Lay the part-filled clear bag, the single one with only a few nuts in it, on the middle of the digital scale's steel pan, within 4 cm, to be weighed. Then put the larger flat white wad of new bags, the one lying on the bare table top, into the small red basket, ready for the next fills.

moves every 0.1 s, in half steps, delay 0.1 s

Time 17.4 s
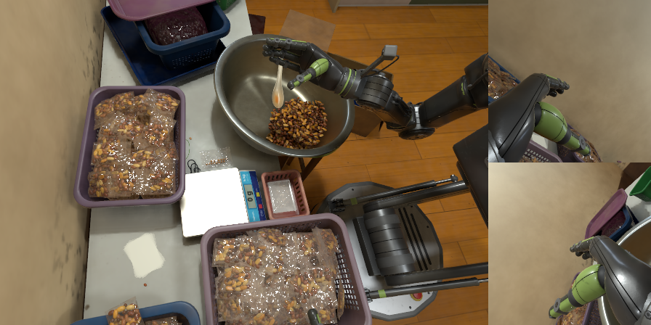C565 R531614358406487467467502594096t515488623i521606624m504606625r487607622l472604602e642668361 L527625232448487585581526553096t515512623i521394624m504394625r487393622l472396602e640643176

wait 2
Ri501500500r500489501l500498501
Ri502500500m501500500r500458494l502476507
Rm502500500r502437467l506446496
Rr503449447l507439468
Ri501500500r502476456l505461455
Rr501496479l501489465
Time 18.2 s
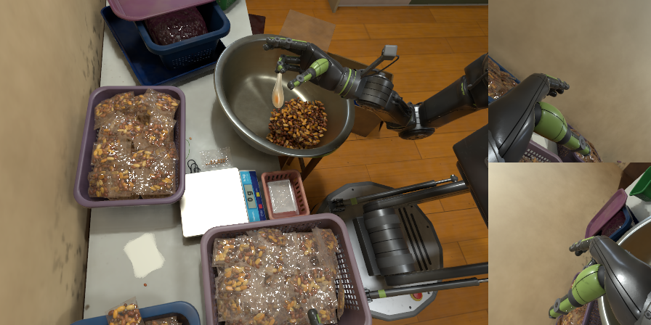C565 R531614358406487467467502594096t515488623i523606624m506606625r490540581l478542587e642668361 L527625232448487585581526553096t515512623i521394624m504394625r487393622l472396602e640643176

Rl500501483
Rt500501500i500499500m500499500r500501495
R496502500504498496500t500512501i500485501m500488500r500501496l501500497
R490506497511498493500i500485501
R482512494519496490500t500514501i500487500m500488500
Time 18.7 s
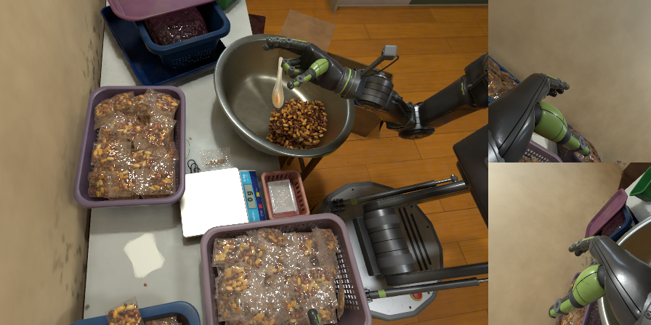C565 R531614358406489466466501594096t515491624i524601625m506603625r490540567l479539560e642668362 L527625232448487585581526553096t515512623i521394624m504394625r487393622l472396602e640643176

R477518492527494484500t500512500i500489500m500488500
R475520490530492481500t500513500i500488500m500488500
R475518488530492481500t500513500i500488500m501488500
R473518488532494479500t500512500i500488500m501488500e467474557
R473518488532494481500t500510500i500489500m500488500e463472555
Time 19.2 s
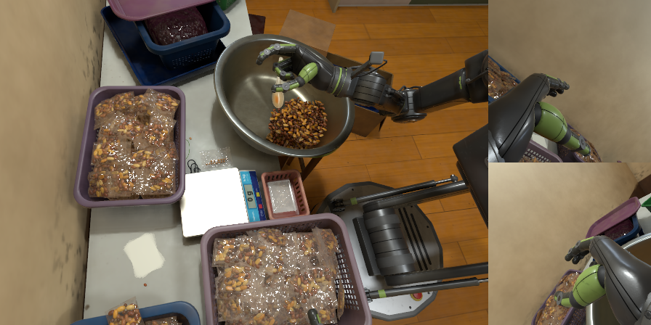C565 R525620355409513461459482590050t515514624i524577625m506581625r490540566l479539560e635663377 L527625232448487585581526553096t515512623i521394624m504394625r487393622l472396602e640643176

R473520488532492481500t500509500i500495500m500489500e464472549
R473520488530492479500t500502500i500496500m500495500
R473518486530492481500t500503500m500497500
R473518486532494481500
R473518486532494479500t501509498i500495499m500495498r500500498l500500498 L500498500
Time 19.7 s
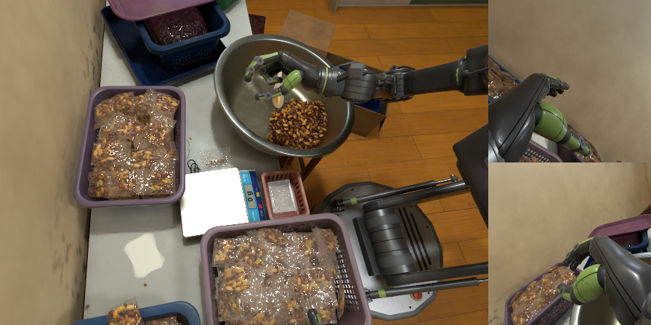C565 R517626352416540464449465579031t515523624i524568625m506569625r490540566l479539560e624656387 L527625232448487585581526553096t515512623i521394624m504394625r487393622l472396602e640643176

R473518486530494479500t500503499i500498499m500498499r500500499l500500499
R475518488526494476500t499500500i500501500m500501500
R475518488526496474500t499497501m500502501r500500501l500500501e445470511
R473518486526496474500t500498501
R473516486526496474500
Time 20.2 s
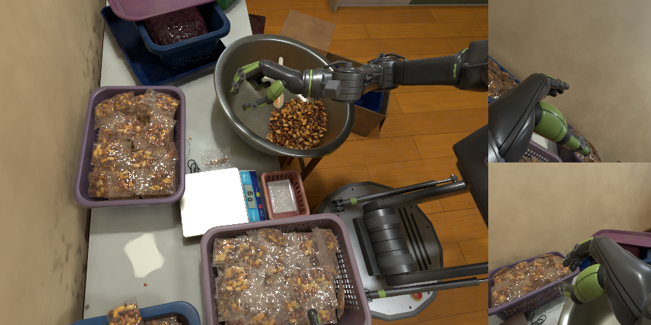C565 R511632349427563473439458567027t515526624i524567625m506568625r490540566l479539559e613650389 L527625232448487585581526553096t515512623i521394624m504394625r487393622l472396602e640643176

R475516484525496472500
R475516484525496472500
R475518486526496474500
R475518486526496474500
R475518484525496472500
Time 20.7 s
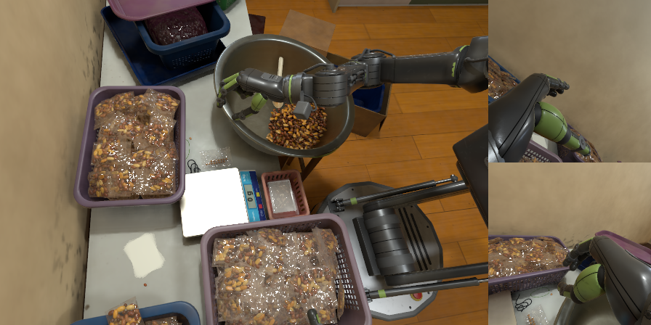C565 R504639345448585491425460553028t515525624i524568625m506568625r490540566l479539560e595643384 L527625232448487585581526553096t515512623i521394624m504394625r487393622l472396602e640643176

R473516484525496472500
R473518484526496474500
R475520486526496474500
R479524486526496474500
R483530488526496474500
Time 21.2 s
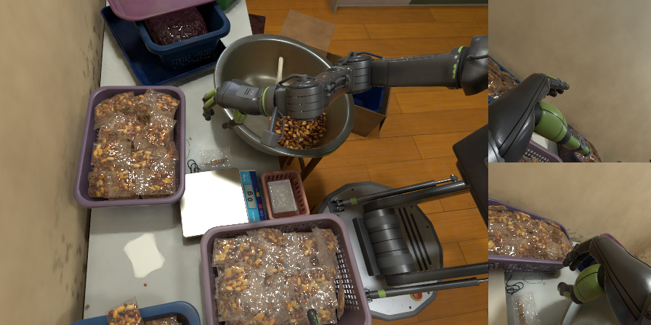C565 R499644342469595510416468543028t515525624i524568625m506568625r490540566l479539560e585639376 L527625232448487585581526553096t515512623i521394624m504394625r487393622l472396602e640643176

R489538493524496474500
R494544495524496474500
R498548496526496474500e480488474
R498550496526496476500e480490472
R500546498524498476500
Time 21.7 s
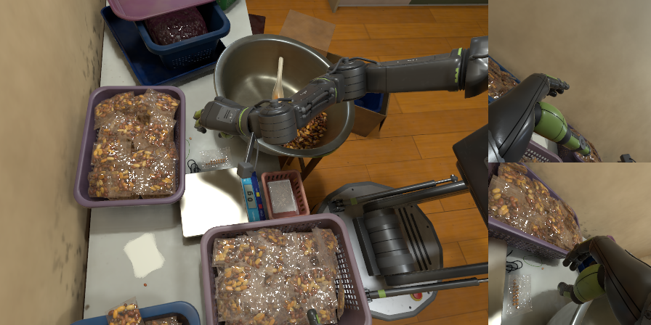C565 R496657341494593535407482532028t515525624i524568625m506568625r490540566l479539560e576635366 L527625232448487585581526553096t515512623i521394624m504394625r487393622l472396602e640643176

R500538498520498480500
R500530498516498483500
R500522500511498489500
R500512500507498493500
hold
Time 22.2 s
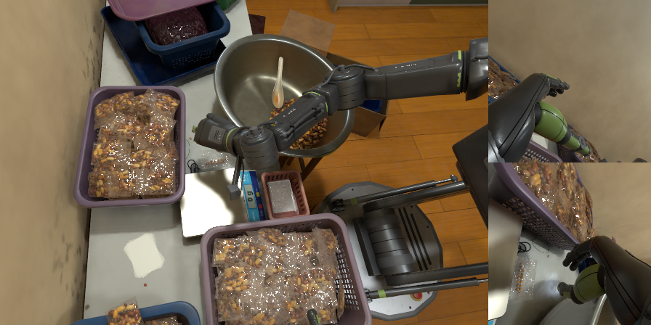C565 R497666341508587549405492529028t515525624i524568625m506568625r490540566l479539560e574634360 L527625232448487585581526553096t515512623i521394624m504394625r487393622l472396602e640643176

hold
R502498502
hold
hold
R502498502
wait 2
R502504502
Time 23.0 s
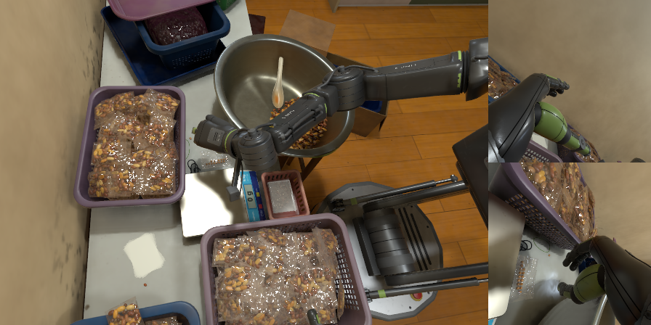C565 R497666341508586550404493529028t515525624i524568625m506568625r490540566l479539560e574634360 L527625232448487585581526553096t515512623i521394624m504394625r487393622l472396602e640643176

R506526505
R511552507
R513566509
R511566509
R509552507
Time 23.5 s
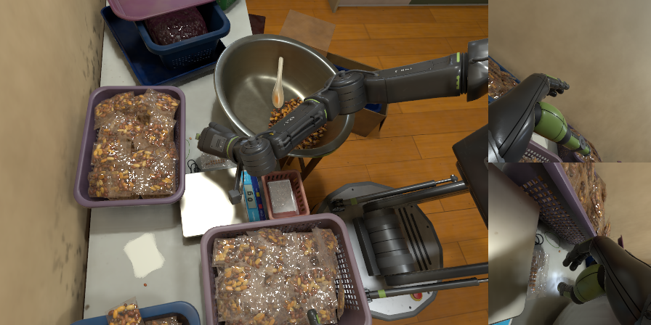C565 R499679343508586550404493529028t515525624i524568625m506568625r490540566l479539560e578639360 L527625232448487585581526553096t515512623i521394624m504394625r487393622l472396602e640643176

R508536505
R506518503
hold
hold
hold
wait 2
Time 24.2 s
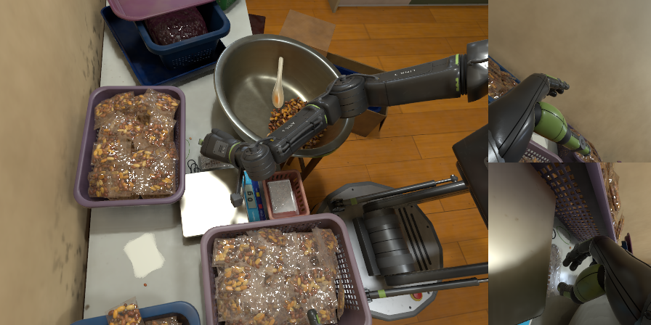C565 R499684343508586550404493529028t515525624i524568625m506568625r490540566l479539560e579641360 L527625232448487585581526553096t515512623i521394624m504394625r487393622l472396602e640643176

hold
R500496500
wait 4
R502500502
R502504502
R502508502
R500508502
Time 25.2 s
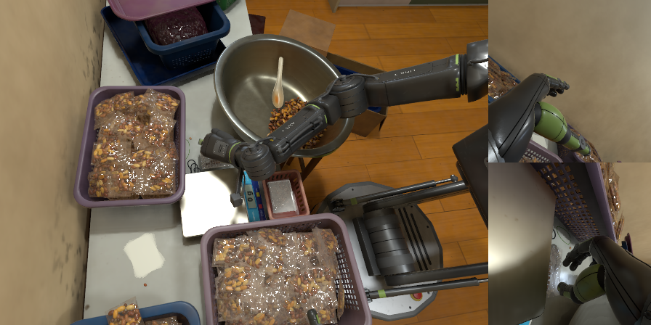C565 R499685343508586550404493529028t515525624i524568625m506568625r490540566l479539560e579641360 L527625232448487585581526553096t515512623i521394624m504394625r487393622l472396602e640643176

R500508502
R502506502
R502508500
R502508502
R502510500
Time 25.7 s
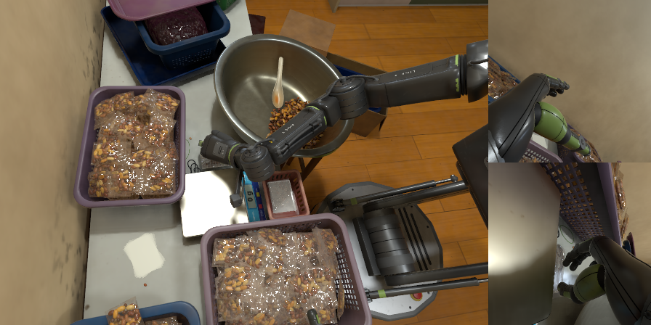C565 R499687343508586550404493529028t515525624i524568625m506568625r490540566l479539560e580642360 L527625232448487585581526553096t515512623i521394624m504394625r487393622l472396602e640643176

R502508500
R502510500500502500500
R502498500500500500500
Ri501502501
hold
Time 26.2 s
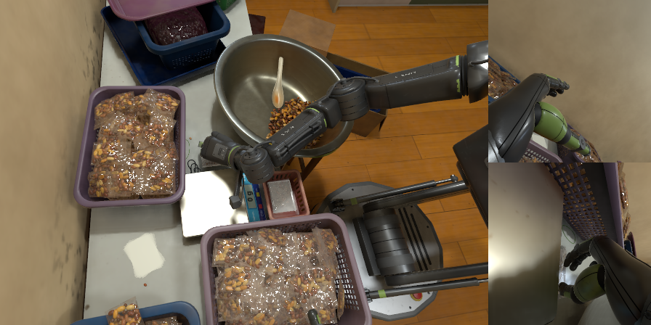C565 R499688343508586550405492529028t515525624i523568625m506568625r490540566l479539560e580642359 L527625232448487585581526553096t515512623i521394624m504394625r487393622l472396602e640643176

hold
hold
Ri500501500
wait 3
Rt500506500i500495500m500495500
R502500502500502500500
Ri500495500m500495500
Rt500505500i500495500m500495500
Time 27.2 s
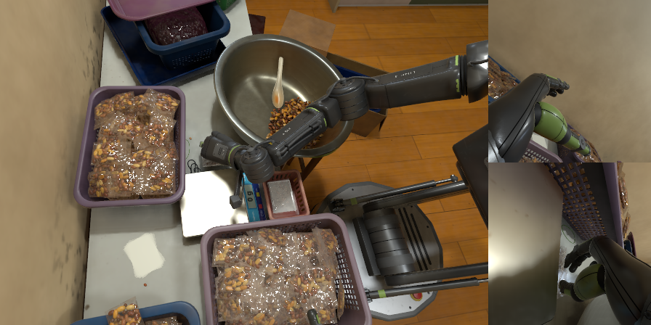C565 R499688343508586550405492529018t515530625i523564625m506563625r490540566l479539560e580642359 L527625232448487585581526553096t515512623i521394624m504394625r487393622l472396602e640643176

Rt500505500i500495500m500495500
Ri500494500m500495500
R502502502t500505500i500494500m500495500
Rt500505500i500494500m500495500
Rt500505500i500494500m500495500
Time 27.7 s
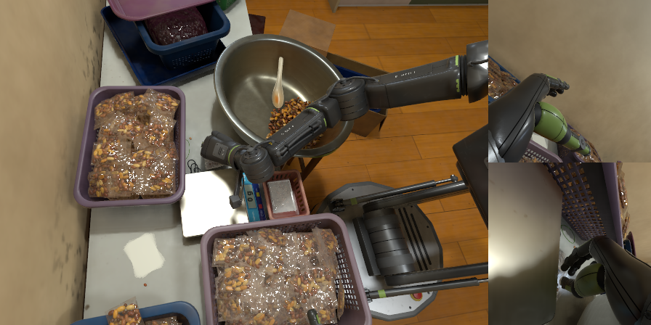C565 R499688344508586550405492529004t515537625i523556626m506556625r490540566l479539560e580642359 L527625232448487585581526553096t515512623i521394624m504394625r487393622l472396602e640643176

R502502500t500505500i500493500m500495500
Rt500506500i500493499m500495500
Rt500507500i500493499m500495500
Rt501508499i500498499m500495500
Rt501508497i499495498m500497498
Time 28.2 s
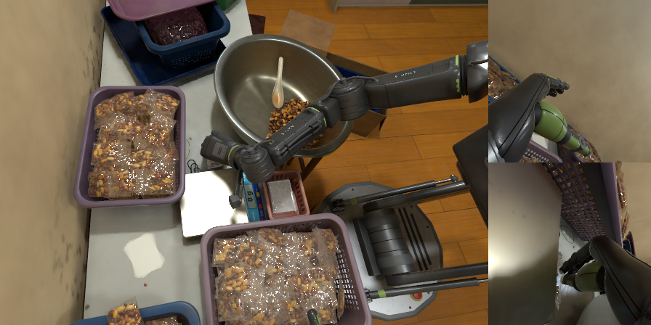C565 R499688344508586550405492530000t514540626i524551626m507550626r490540566l479539560e580642359 L527625232448487585581526553096t515512623i521394624m504394625r487393622l472396602e640643176

Rt502516495i498491497m499493497r500500498l500500498
Rt503523492i497488496m498490495r500500497l501500497
Ri496488495m498490495
Rt504523492r500500497l501501497
Rt504523492m501490495r500500497
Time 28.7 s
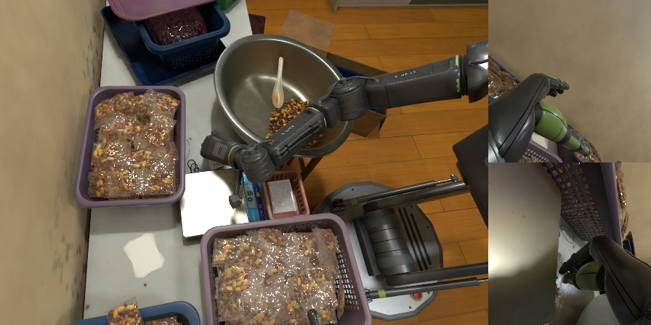C565 R499688344508586550405492530000t512542626i525550626m504548626r490540563l479539557e580642359 L527625232448487585581526553096t515512623i521394624m504394625r487393622l472396602e640643176

Rl500500498
Rr500500497l500500498
Rl500500498
Rr500501497l500501498
Rl500501498
Rr500501498
Rl500501498
Rr499501499
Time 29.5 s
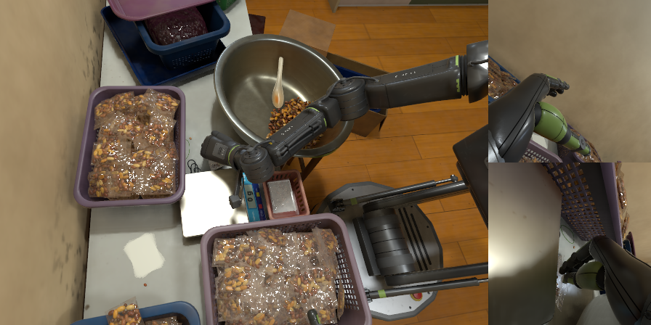C565 R499688343508586550405492529000t513541626i525550626m508549627r490541557l478542551e580642359 L527625232448487585581526553096t515512623i521394624m504394625r487393622l472396602e640643176

hold
Rr500501499
Rr500502499
hold
R500498502500500500500
R502486502
R502468502
R501440494500502500500
R500416482500504500500
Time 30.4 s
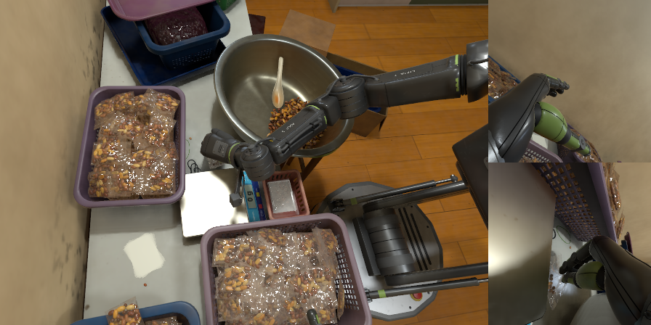C565 R499681343508586550405492530000t513541626i525551626m508549627r490543556l478542551e579640360 L527625232448487585581526553096t515512623i521394624m504394625r487393622l472396602e640643176

R497410464500510500500
R497420446500516500500
R498436428500522498500
R499454418500524498500
R497484415502524500500
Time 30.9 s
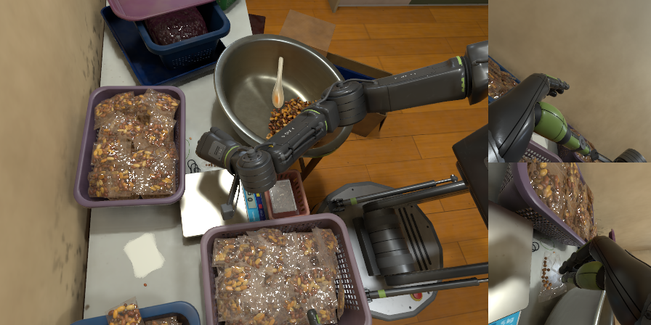C565 R499663327517586547411493544000t513542626i525551626m508549627r490543556l478542551e570632344 L527625232448487585581526553096t515512623i521394624m504394625r487393622l472396602e640643176

R497524417502524500500e486458390
R500548428500520500500e493456399
R501552444500516500500e500452408
R503546468500512500500e507460422
R501536484e508468436
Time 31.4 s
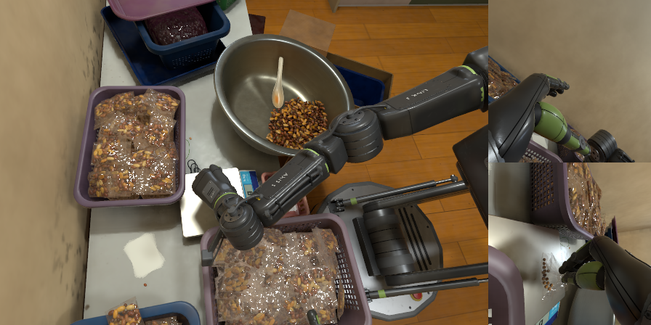C565 R499673310525586545420492559000t514541626i525551626m508549627r490543556l478542550e569620317 L527625232448487585581526553096t515512623i521394624m504394625r487393622l472396602e640643176

R501522494498502502500e506480460
R500508500
hold
hold
hold
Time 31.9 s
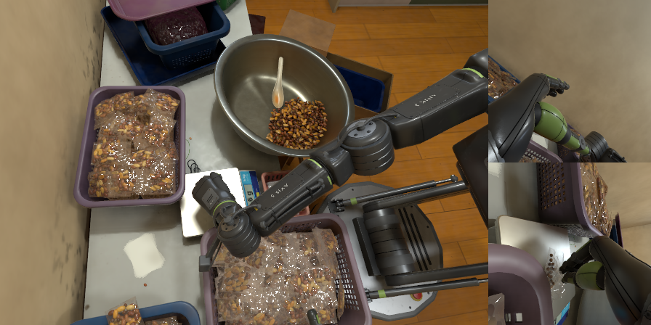C565 R499676309525586544420492560000t514541626i525551626m508549627r490543556l478542550e570618313 L527625232448487585581526553096t515512623i521394624m504394625r487393622l472396602e640643176

hold
hold
hold
hold
hold
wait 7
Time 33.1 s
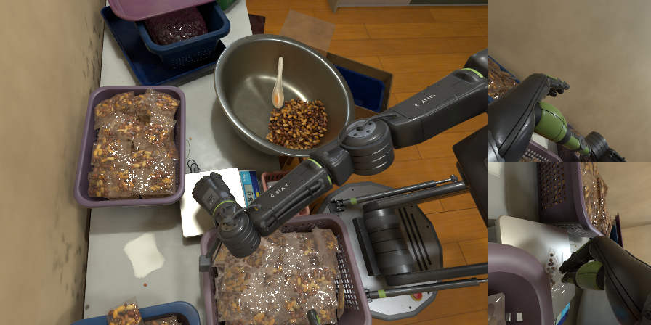C565 R499676309525586544420492560000t514541626i525551626m508549627r490543556l478542550e570618313 L527625232448487585581526553096t515512623i521394624m504394625r487393622l472396602e640643176

hold
hold
hold
hold
hold
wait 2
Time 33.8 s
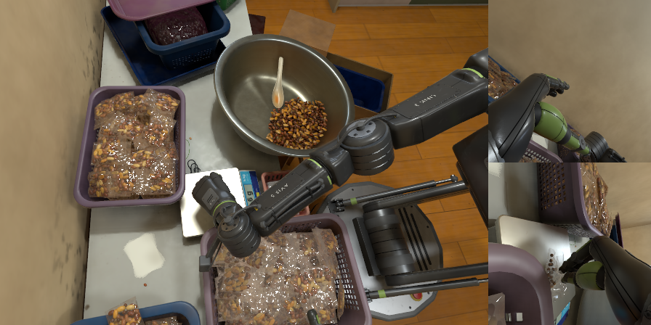C565 R499676309525586544420492560000t514541626i525552626m508548627r490543556l478542551e570618313 L527625232448487585581526553096t515512623i521394624m504394625r487393622l472396602e640643176

hold
hold
Rm497490494
hold
hold
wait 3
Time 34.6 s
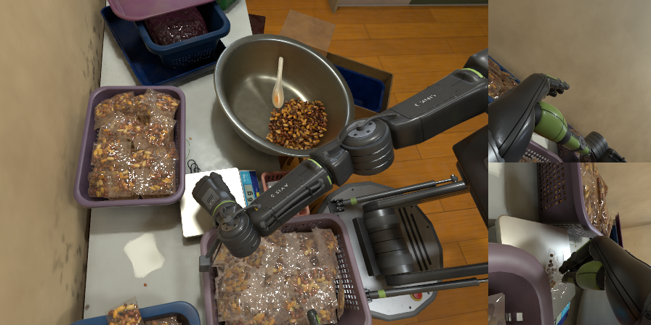C565 R499676309525586544420492560000t513542626i525551626m506548626r490543556l478542551e570618313 L527625232448487585581526553096t515512623i521394624m504394625r487393622l472396602e640643176

hold
hold
hold
hold
hold
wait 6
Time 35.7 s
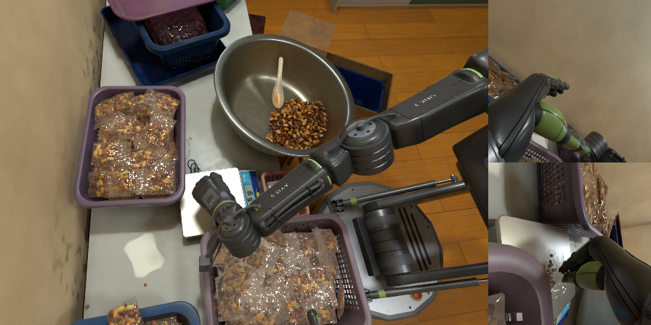C565 R499676309525586544420492560000t513542626i525551626m506548626r490543556l478542550e570618313 L527625232448487585581526553096t515512623i521394624m504394625r487393622l472396602e640643176

hold
hold
hold
hold
hold
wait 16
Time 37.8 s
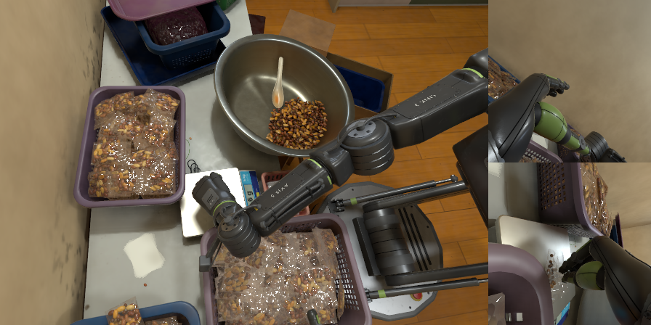C565 R499676309525586544420492560000t514542626i525551626m506548626r490543556l478542551e570618313 L527625232448487585581526553096t515512623i521394624m504394625r487393622l472396602e640643176

hold
hold
hold
hold
hold
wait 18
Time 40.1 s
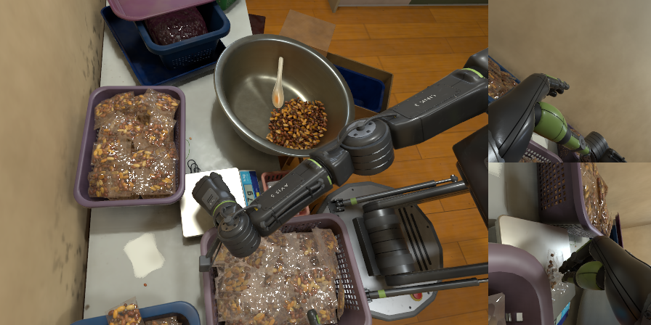C565 R499676309525586544420492560000t514542626i525552626m506548626r490543556l478542551e570618313 L527625232448487585581526553096t515512623i521394624m504394625r487393622l472396602e640643176

hold
hold
hold
hold
hold
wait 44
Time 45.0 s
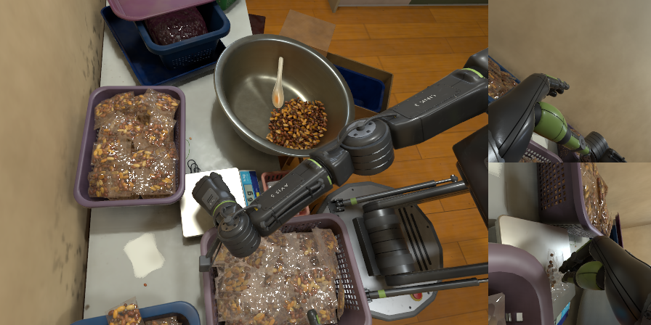C565 R499676309525586544420492560000t514542626i525552626m506548626r490543556l478542551e570618313 L527625232448487585581526553096t515512623i521394624m504394625r487393622l472396602e640643176

hold
hold
hold
hold
hold
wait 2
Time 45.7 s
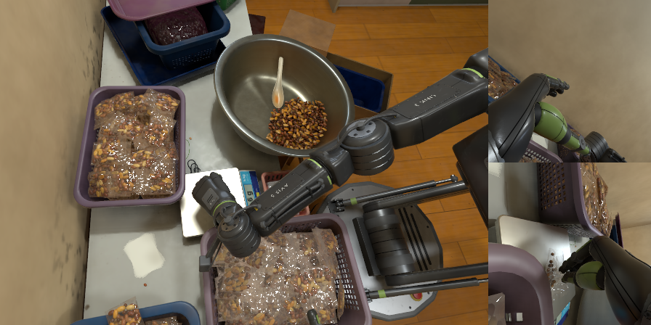C565 R499676309525586544420492560000t514542626i525552626m506548626r490543556l478542551e570618313 L527625232448487585581526553096t515512623i521394624m504394625r487393622l472396602e640643176

hold
hold
Rt503521492i496488495
Rt502510496i498496498m500499497r500498502l501499503
Rt501493499i499508500m501512499r500499504
Rt502488499i498516500m500518500r500498509l500499506
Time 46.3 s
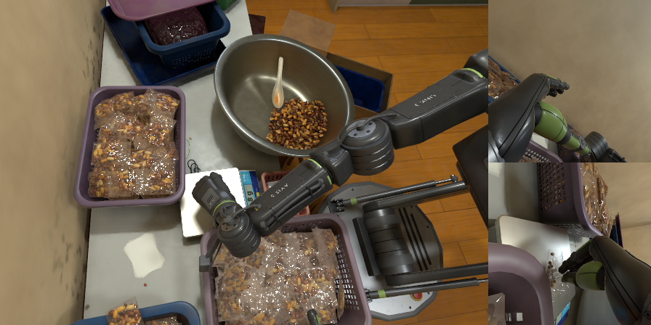C565 R499676309525586544420492560000t514542625i526552626m506550626r490542557l479541552e570618313 L527625232448487585581526553096t515512623i521394624m504394625r487393622l472396602e640643176

Rt501482499i498514499m500516501l500499504
Rt500487499i499510499m500509500r500499505
Rt499494500i500503500r500500502l500500502
Rl500500502
Rr500500501
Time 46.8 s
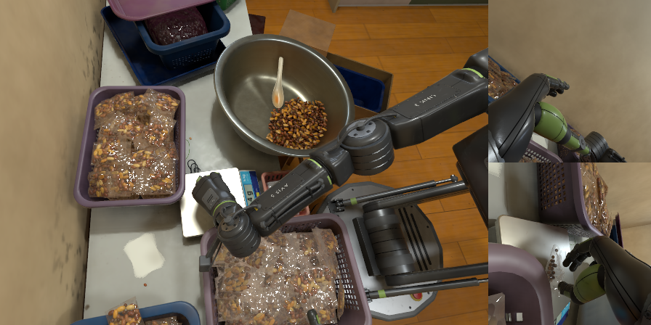C565 R499676309525586544420492560027t515526624i524568625m506567625r490541565l478540557e570618313 L527625232448487585581526553096t515512623i521394624m504394625r487393622l472396602e640643176

hold
hold
R500472500t500492500i500508500m500508500l501499501
R496444498496500502500t500481500i500520500m500520500e481488538
R489416489490496505500t500470500i500530500m500527501e469470555
R482402480484490505500t501472499i499528499m500531500e469452553
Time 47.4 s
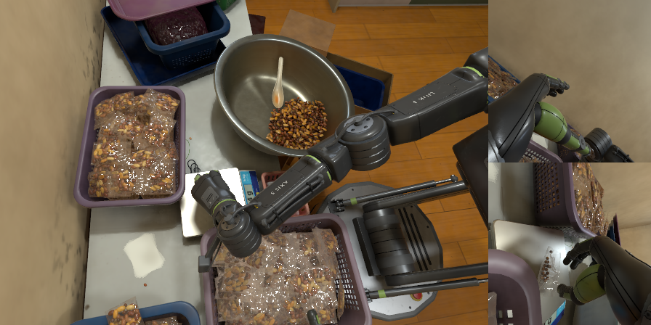C565 R498669308524587543420493559051t515514625i524581626m506580625r490540566l479539559e567616320 L527625232448487585581526553096t515512623i521394624m504394625r487393622l472396602e640643176

R476394472479486506500t501479498e470436542
R475396470475484508500i500508499e475434536
R473402467473484508500i500504499
R469414465471482507500
R467442463469482509500
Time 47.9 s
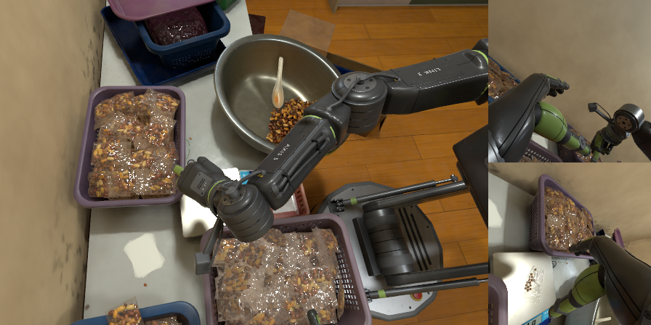C565 R491643299513596526413499548096t515488623i524605625m507606625r490540566l479539559e561601329 L527625232448487585581526553096t515512623i521394624m504394625r487393622l472396602e640643176

R467474463469482511500
R467492463469480509500
R465498463469480511500
R465502463469480511500
R465508463469480511500
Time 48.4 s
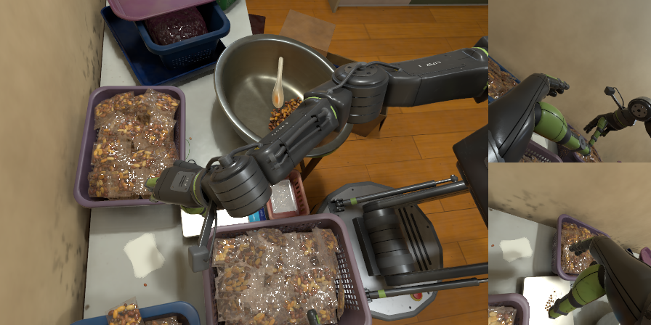C565 R481638287502600500405502531096t515488623i523606624m506606625r490540566l479539559e561601331 L527625232448487585581526553096t515512623i521394624m504394625r487393622l472396602e640643176

R465518461467480511500
R465526463469482511500
R469528467473484510500
R474524472475486510500
R482520478481488506500
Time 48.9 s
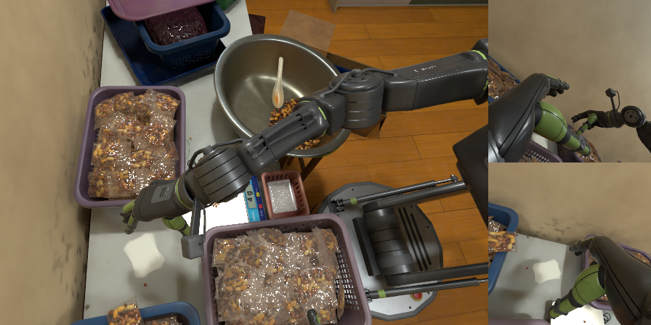C565 R472644276496596473401500514096t515488623i523606624m506606625r490540566l479539559e562605328 L527625232448487585581526553096t515512623i521394624m504394625r487393622l472396602e640643176

R487516487488492505500
R495506493494496503500
hold
hold
hold
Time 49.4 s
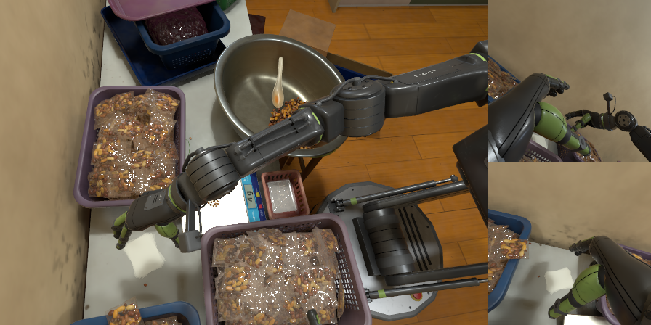C565 R469647273495594465400498509096t515488623i523606624m506606625r490540566l479539559e562606326 L527625232448487585581526553096t515512623i521394624m504394625r487393622l472396602e640643176

hold
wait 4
R502502502e497502506 L502496502e500510502
R502508502e497508506 Le502516504
R502514502e500516502 Le501526508
R504518500498500500500e500522500 Le501532512
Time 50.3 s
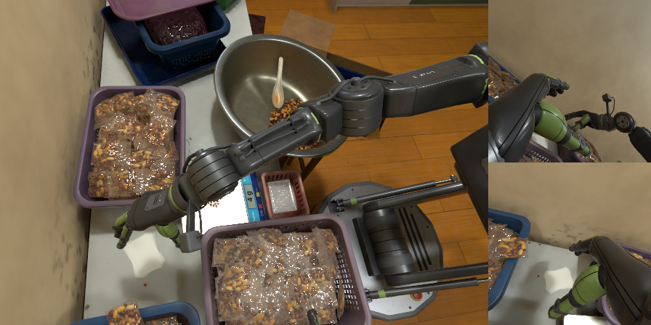C565 R469649273495594465400498509096t515488623i523606624m506606625r490540566l479539559e562607327 L527625232448487585581526553096t515512623i521394624m504394625r487393622l472396602e640646177

R504524502e500528500 Le500546518
R502528502e500530498 L502494502e500558528
R502532502e500532498 Le498574542
R502534500e500536498 Le493582552
R502536502e500540498 Le487580551
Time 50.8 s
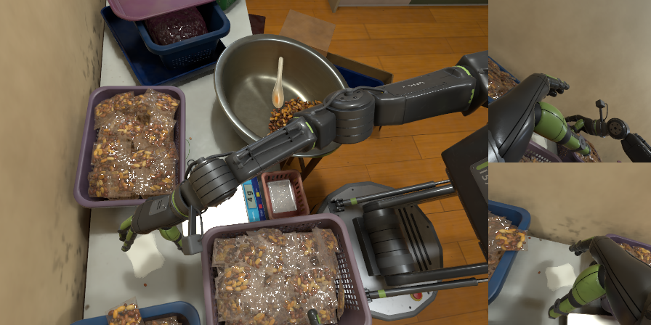C565 R469657273495593465400498509096t515488623i523606624m506606625r490540566l479539559e562616327 L527625232448487585581526553096t515512623i521394624m504394625r487393622l472396602e640663186

R502538502e500542498 Le482570545
R502540502e500542498 Le479558532
R502542500e500542498 Le478552524
R502542500e500542498 Le474548520
R502540502e500542498 Le472546518
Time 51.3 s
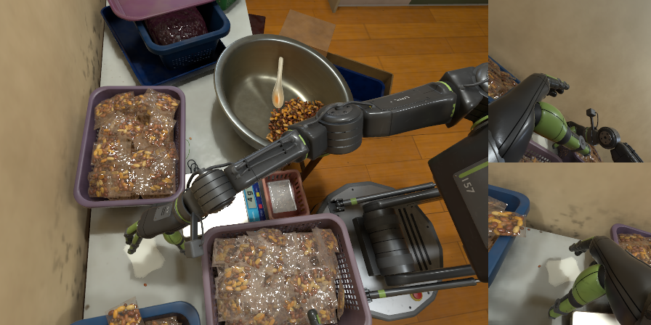C565 R469668272495593465400498509096t515488623i523606624m507606625r490540566l479539559e562625327 L527625232448487585581525553096t515512623i521394624m504394625r487393622l472396602e636676193

R502538502e500542498 Le473542514
R502536502e500540500 Le473538510
R502534500e500538500 L500498502e473534508
R502528502e500532498 Le477528506
R502524502e500528498 L502498500e482522502
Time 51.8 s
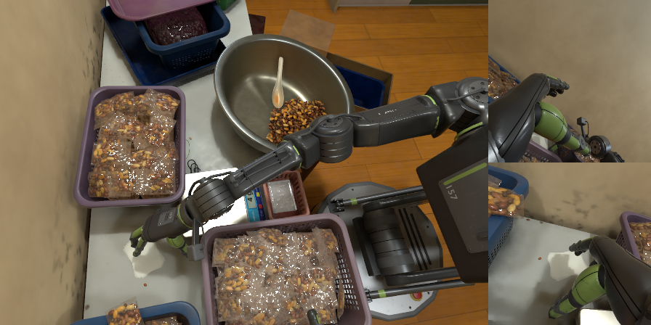C565 R469679273495593465400498509096t515488623i523606624m506606625r490540566l479539559e562638327 L527625232448487585581526553096t515512623i521394624m504394625r487393622l472396602e627689197

R502520502e500522498 Le486518501
R502518502e500518498 L502500502e488516501
R502510502e500512498 Le490510501
R502504502
hold
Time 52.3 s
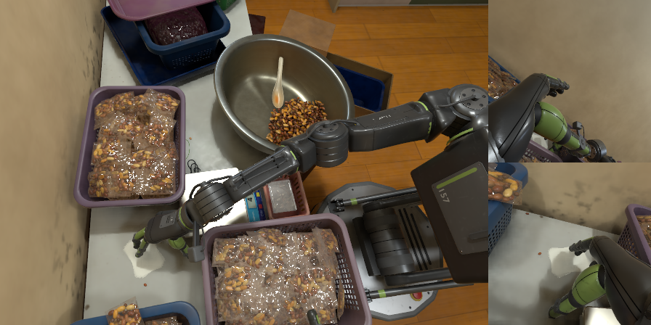C565 R469683273495593465400498509096t515488623i523606624m506606625r490540566l479539559e562642327 L527625232448487585581526553096t515512623i521394624m504394625r487393622l472396602e625692197

hold
hold
R500502500
R500506500
R502506500
R502508502
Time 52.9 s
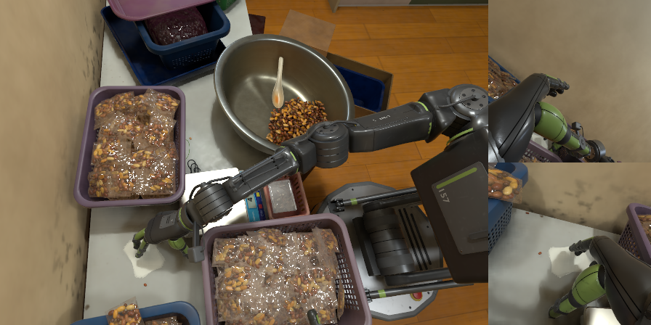C565 R469685272495593465400498509096t515488623i523606624m506606625r490540566l479539559e562643327 L527625232448487585581526553096t515512623i521394624m504394625r487393622l472396602e625692197

R502510502
R502510500
R500508500e500496498
R500508502e500492502
R500508504
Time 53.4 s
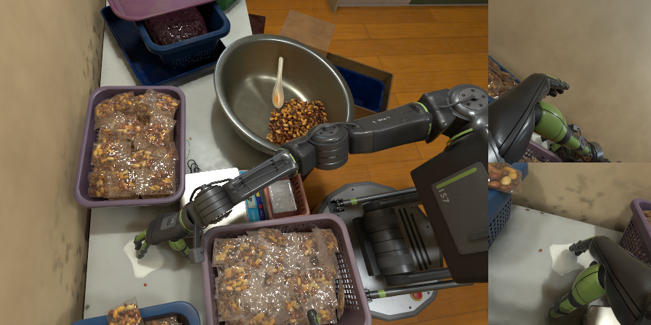C565 R469688272495593465400498509096t515488623i523606624m507606625r490540566l479539559e562643326 L527625232448487585581526553096t515512623i521394624m504394625r487393622l472396602e625692197

R502508502
R502510500500498500500
R502498502500500500500
hold
Rm499500500
